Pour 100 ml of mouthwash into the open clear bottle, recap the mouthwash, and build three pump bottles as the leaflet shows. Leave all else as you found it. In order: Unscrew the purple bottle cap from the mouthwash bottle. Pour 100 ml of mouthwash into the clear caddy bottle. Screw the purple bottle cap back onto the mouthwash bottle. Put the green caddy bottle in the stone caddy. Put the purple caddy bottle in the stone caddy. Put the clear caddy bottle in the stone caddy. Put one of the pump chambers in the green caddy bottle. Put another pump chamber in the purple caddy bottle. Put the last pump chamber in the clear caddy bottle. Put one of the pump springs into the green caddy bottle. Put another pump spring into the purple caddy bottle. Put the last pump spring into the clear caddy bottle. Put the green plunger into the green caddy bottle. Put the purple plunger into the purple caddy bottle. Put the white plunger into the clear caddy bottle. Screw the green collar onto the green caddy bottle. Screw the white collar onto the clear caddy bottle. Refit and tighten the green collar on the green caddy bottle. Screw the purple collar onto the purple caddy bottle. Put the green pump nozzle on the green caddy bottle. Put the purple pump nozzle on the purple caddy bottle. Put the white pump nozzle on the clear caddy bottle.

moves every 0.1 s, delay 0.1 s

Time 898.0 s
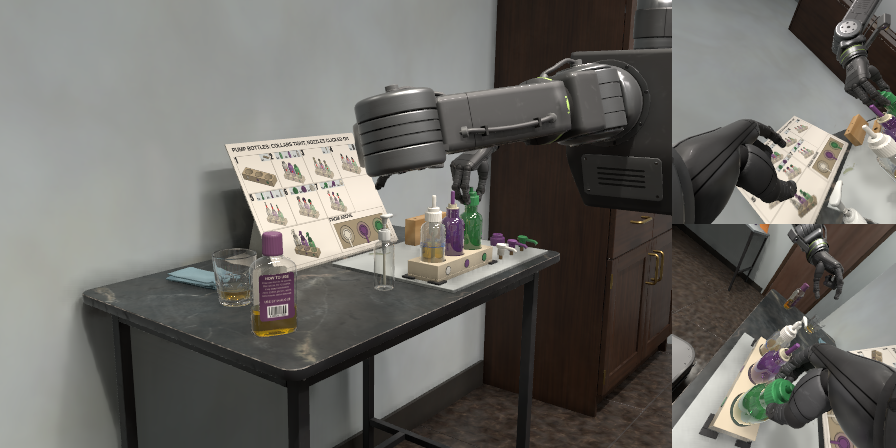C512 R571560615500600500420500440027t512519604i520557606m505559605r491536548l482535543e658497646 L520542570492577564509564424025t506479604i517421605m505463553r491464547l483465542e519513451

Rt501507499m500495499
Ri500498499r500499501l500499501
R500500500t501511498i499496499m500494498
R499500501499500501500t501514497i499495499m500493497r500500499
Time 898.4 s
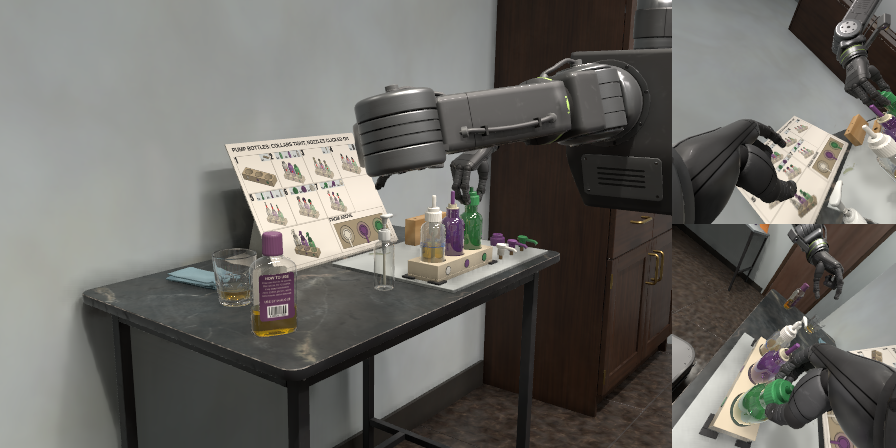C512 R571560615500600500420500440028t513518605i520558605m506559606r491535549l481534544e658497646 L520542570492577564509564424025t506479604i517421605m505463553r491464547l483465542e519513451

R497501502498500501500m499492497l500501499
R495500502498500499500t501515497i499494499
R494500500499500497500
R496499496502500497500
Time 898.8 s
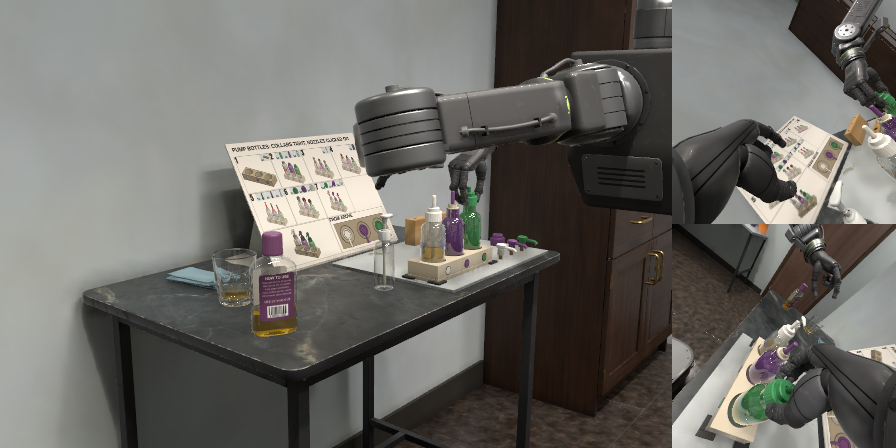C512 R569560616501600498420500440027t513519605i520557605m505558605r491536547l481535543e656497646 L520542570492577564509564424025t506479604i517421605m505463553r491464547l483465542e519513451

R498499492505500499500t501513497i499495499
R503499490507500502500t500511498i499496499m500494498
R507499490506500504500t500508498i500497499
R510499493504500506500t500507499m501495499r500500501
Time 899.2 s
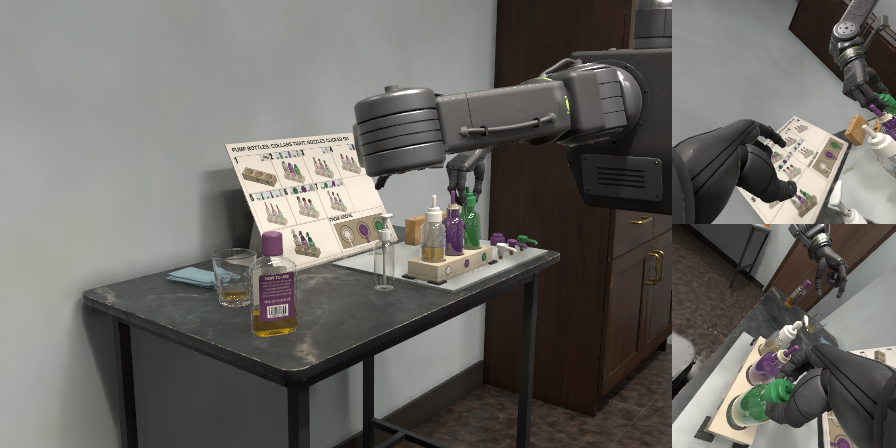C512 R569560613501600504420503440027t513518605i520558605m505558605r491536547l481535543e655495646 L520542570492577564509564424025t506479604i517421605m505463553r491464547l483465542e519513451

R511499497501500507500t500507499i500498500m501496499l501499501
R512500502499500507500t500511498i499497500m500494499
R510500505496500506500t500514497i499495499m500493498
R507500509494500503500t500511498i499495499r500500499
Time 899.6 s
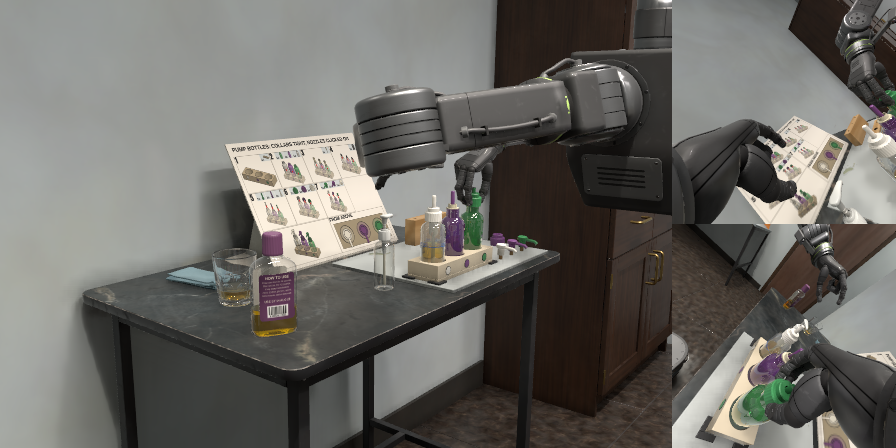C512 R572560613493600504420497440027t513518605i520558606m505559606r491536548l482534544e662497645 L520542570492577564509564424025t506479604i517421605m505463553r491464547l483465542e519513451

R503499510493500501500t500509498i500497499m500494498
R499500510493500498500t500507498i500498499m500495498r500499500
R495499509494499497500t500505499m499496498r500499502l500500501
R492499505496500495500i500499500l500500502
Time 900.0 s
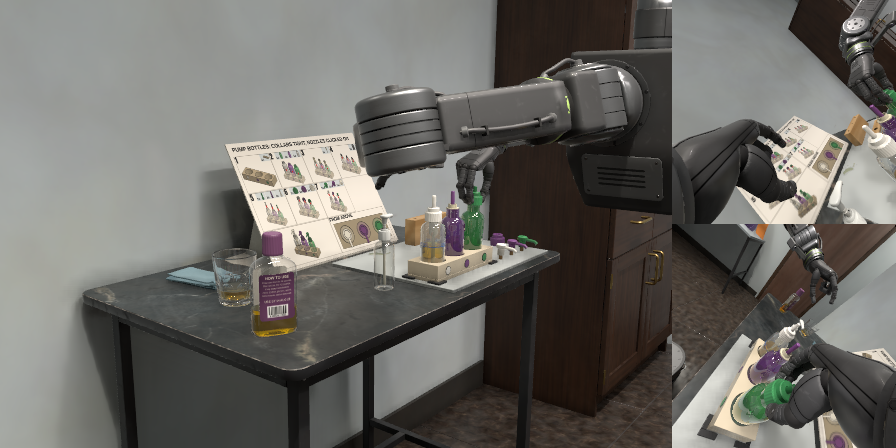C512 R572560616494600496420493440028t512518604i520558605m506559605r492535548l482534544e663500646 L520542570492577564509564424025t506479604i517421605m505463553r491464547l483465542e519513451

R490499502499500494500t501510498i499497499m500494498r500500502
R490499497502500494500t502518496i499493499m500491498
R492499494504500494500t503526492i499489497m500487495r500500499l501500499
R496499491505500497500t502526492i499488497m499486495r500501498
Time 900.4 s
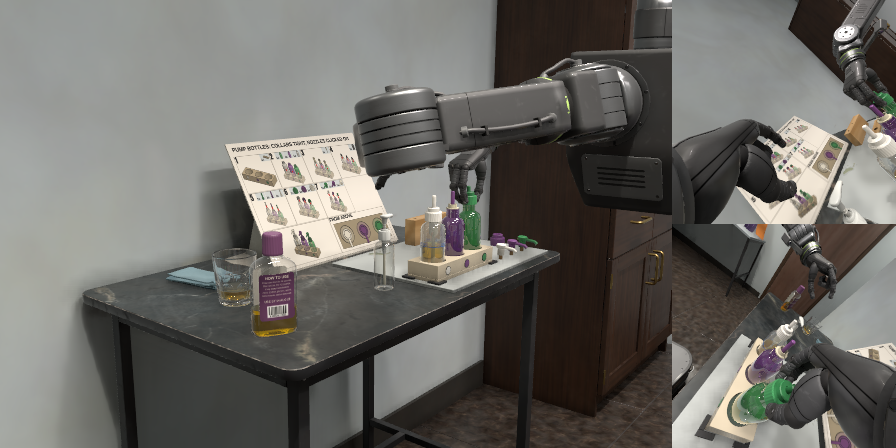C512 R569560616501600496420499440026t513519604i520557605m505558606r492535550l482534546e657498646 L520542570492577564509564424025t506479604i517421605m505463553r491464547l483465542e519513451

R500500491505500500500t502522493i499490497m499488495l500501498
R504500492504500502500t501518495i499492498m500490496r500501498e501493499
R506500495503500503500t501514497i499495499m500492497l500501499
R506500498501500503500t500510498i499496499m500494498l500500499
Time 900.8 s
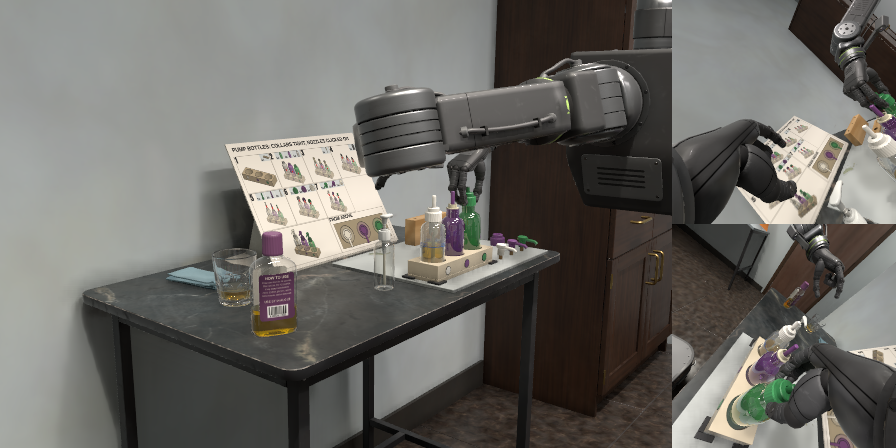C512 R570560614500600501420501440026t513519604i520557605m505558605r492536548l482535544e656496646 L520542570492577564509564424025t506479604i517421605m505463553r491464547l483465542e519514451

R505500500500500503500t500508498i499497499m500495498
R504500501t500507499i499498500m500495499r500500501l500499500
R503500502499500501500t500506499i500499500m500496499r500499502l501499502
Rt500510498i500497499m500494498
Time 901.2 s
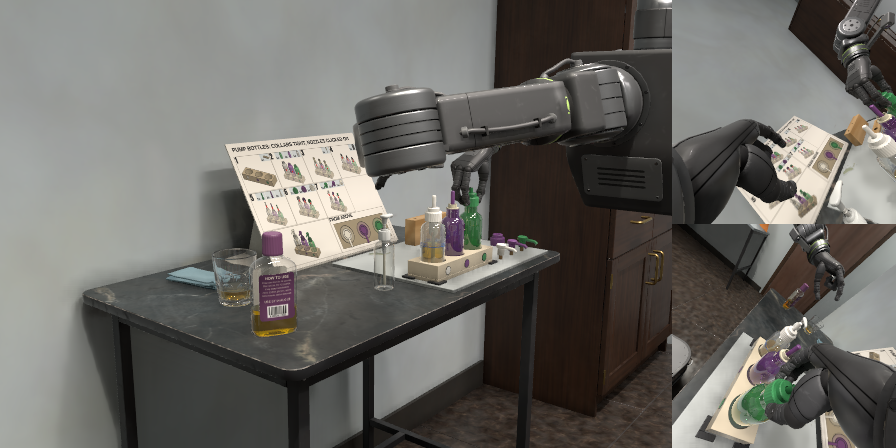C512 R571560614498600501420499440028t513518605i520558606m505559606r492536548l482534544e659497646 L520542570492577564509564424025t506479604i517421605m505463553r491464547l483465542e519514451

R502499501499500501500t500513498i499495499m500493498l501500501
Rt500512498r500501499l500501499
Rt501514497i499495499m500492498r500501498
R501500500t500511498m500493498
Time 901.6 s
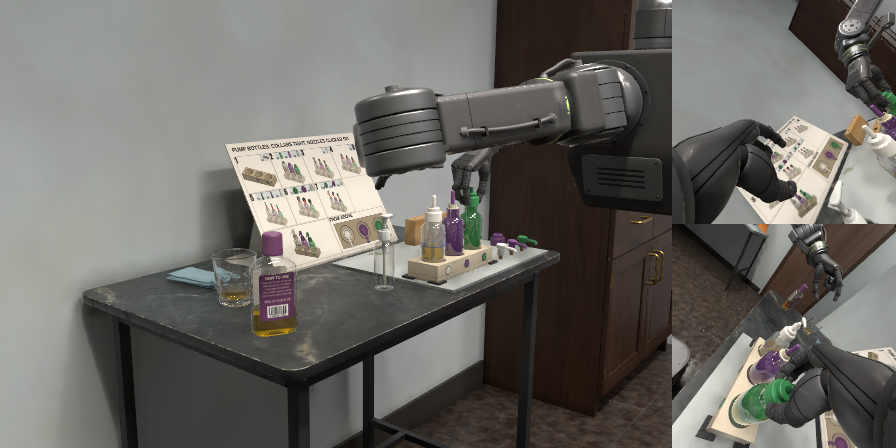C512 R571560615497600500420498440027t513519605i520558606m505559606r492536548l482535544e659497646 L520542570492577564509564424025t506479604i517421605m505463553r491464547l483465542e519514451

Rt500509498i500497499m500494498
Rt500507498i500498499m500495498
Rt500505499i500499500m500496499r500499501l500499501
Rr500499502l500499502
